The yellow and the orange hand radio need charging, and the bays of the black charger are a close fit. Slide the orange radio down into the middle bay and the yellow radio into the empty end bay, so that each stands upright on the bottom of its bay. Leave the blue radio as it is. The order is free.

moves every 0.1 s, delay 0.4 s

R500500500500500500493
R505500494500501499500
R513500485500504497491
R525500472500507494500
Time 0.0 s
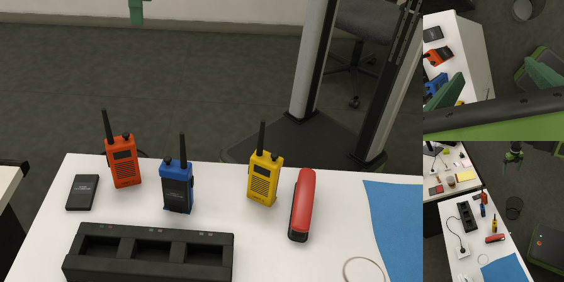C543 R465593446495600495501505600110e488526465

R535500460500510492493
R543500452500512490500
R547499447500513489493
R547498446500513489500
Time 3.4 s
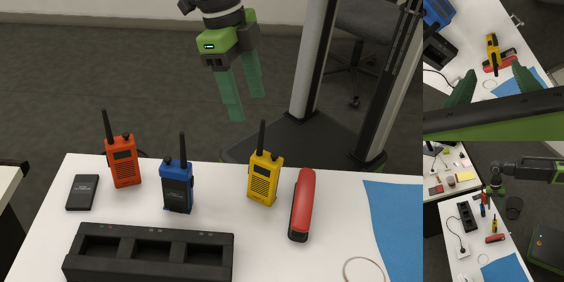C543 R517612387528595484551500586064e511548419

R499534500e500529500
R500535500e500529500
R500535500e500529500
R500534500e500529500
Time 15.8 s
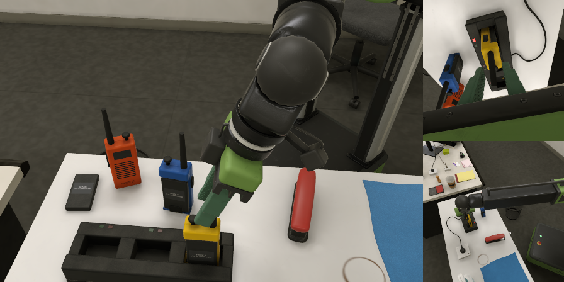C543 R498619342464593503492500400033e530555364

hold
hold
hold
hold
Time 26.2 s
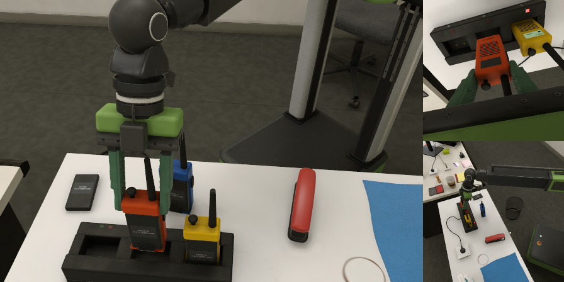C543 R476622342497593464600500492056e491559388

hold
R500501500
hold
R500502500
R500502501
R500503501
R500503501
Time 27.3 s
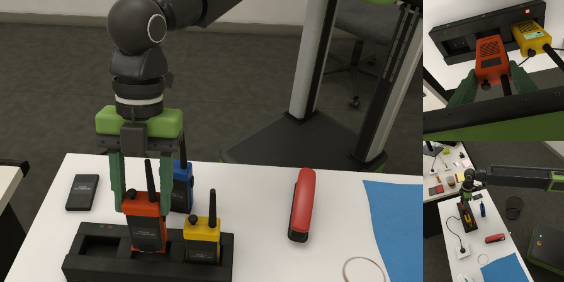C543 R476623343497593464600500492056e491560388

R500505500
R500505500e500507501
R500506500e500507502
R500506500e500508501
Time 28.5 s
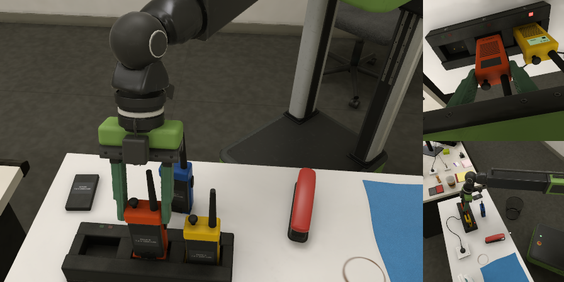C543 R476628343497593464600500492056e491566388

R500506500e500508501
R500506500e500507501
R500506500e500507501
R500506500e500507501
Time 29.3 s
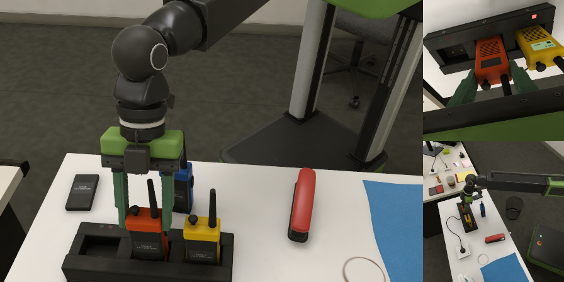C543 R476633342497593464600500492056e491570388

R500504500e500505500
R500503500e500504500
R500502500e500503501
Re500503501
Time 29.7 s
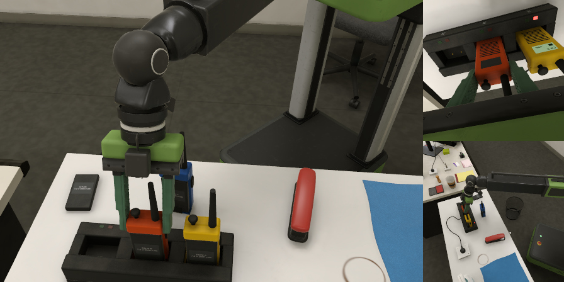C543 R476634343497593464600500492056e491572388

R500501500
hold
hold
hold
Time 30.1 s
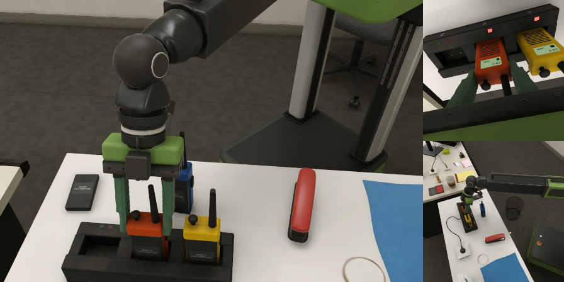C543 R476636343497593464600500492056e491573388

R500501500500500500521
hold
hold
R500501500
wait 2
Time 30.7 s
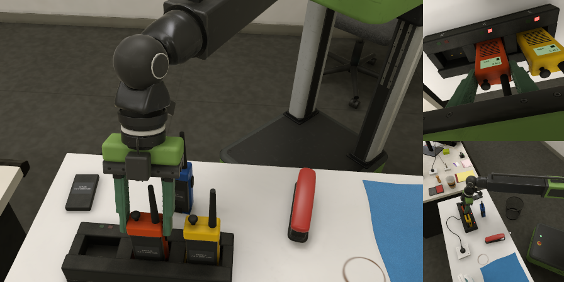C543 R476636343497593464600500492071e491573388

R500500500
R500496500e501497501
R500490500e501490501
R500481500e501482501
R500473500e501476503
R500465500e501472505
R500463500e501470506
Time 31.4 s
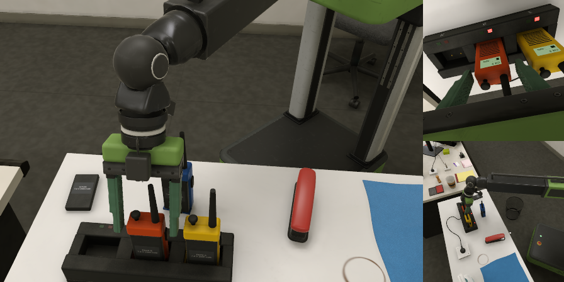C543 R476635343497593464600500492077e491572388

R500464500e501470504
R500465500501500500500e501471503
R500465500e501471502
R500465500e501471502
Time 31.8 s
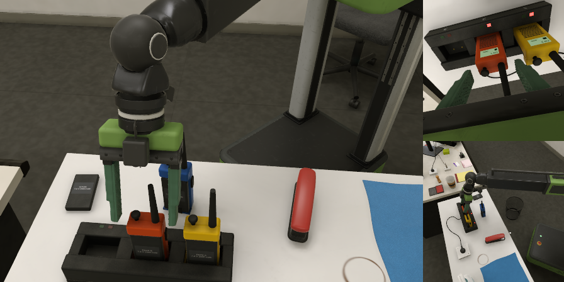C543 R476626343497593463600500492077e491564388

R500465500e500471501
R500466500e500471500
R500466500e500471500
R500468500e500471499
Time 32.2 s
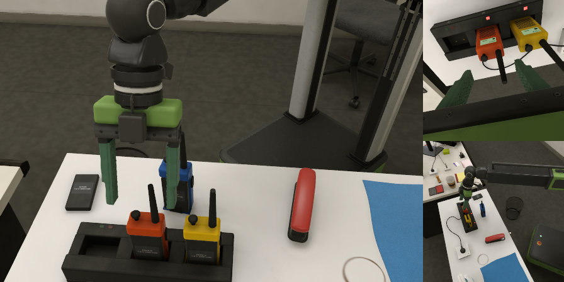C543 R476616343497593462600500492077e491554389

R500473500e500472496
R500481500e500480496
hold
hold
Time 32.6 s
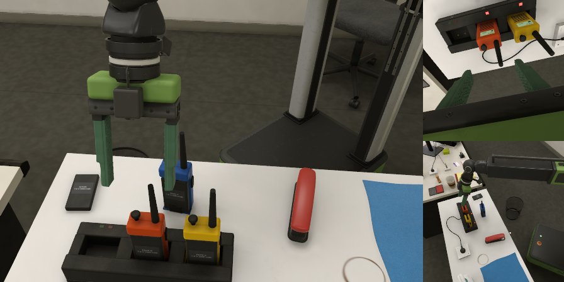C543 R476606343497593463600500492077e491544389

hold
hold
hold
hold
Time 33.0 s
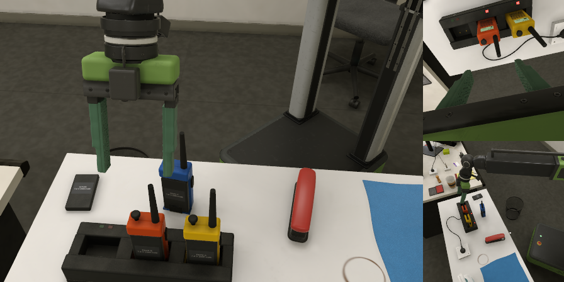C543 R476601343497593464600500492077e491539388

hold
hold
hold
hold
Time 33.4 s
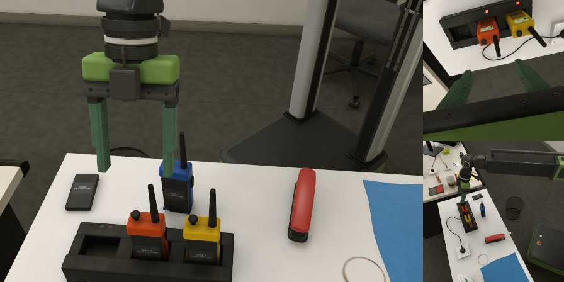C543 R476601343497593464600500492077e491539388

hold
hold
hold
hold
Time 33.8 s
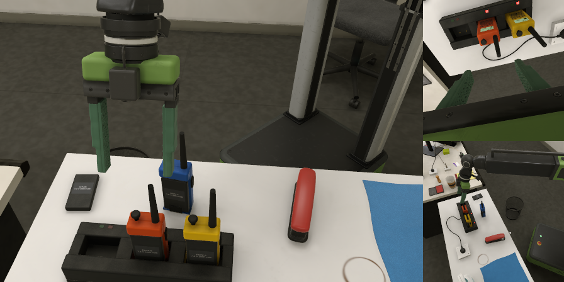C543 R476601343497593464600500492077e491539388

done
